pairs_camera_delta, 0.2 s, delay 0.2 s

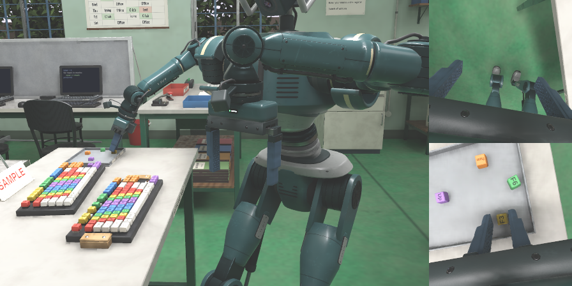R -372 14 1568, -41 88 25, 6 -24 97, 25. L 47 47 726, 2 97 25, -78 -14 61, 110. Base. Camera 1224, -2 -97 -25

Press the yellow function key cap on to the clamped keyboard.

R: position x=+1 y=+5 z=+2 rotation rx=-0.1 ry=+0.4 rz=+0.6 grip=-12 | L: position x=+0 y=+0 z=+0 | base forward=+0 left=+0 turn_left=+0.0
